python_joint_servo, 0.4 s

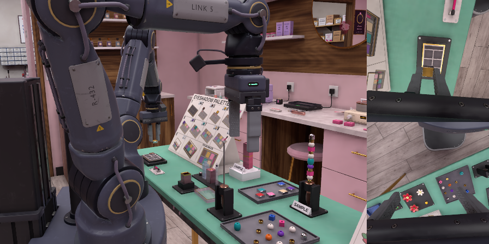R joints -36 -5 -15 105 -20 87 24, 323 -205 293, 0 0 -100, 0 100 0, 110. L joints 37 16 -43 94 8 54 29, 178 614 101, 0 -1 -100, -94 -33 0, 21. Torso joints 530. Base. Camera 134 -828 451, 12 97 -19, 99 -12 -2
right.servo_j([-0.628, -0.084, -0.254, 1.839, -0.346, 1.521, 0.418])
right.gripper.move(0.110)
left.servo_j([0.644, 0.278, -0.749, 1.649, 0.137, 0.951, 0.505])
left.gripper.move(0.021)
torso.move(0.530)
base.move(0.000, 0.000, 0.000)

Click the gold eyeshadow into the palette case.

left.servo_j([0.741, 0.392, -0.708, 1.660, 0.245, 0.840, 0.415])
left.gripper.move(0.016)
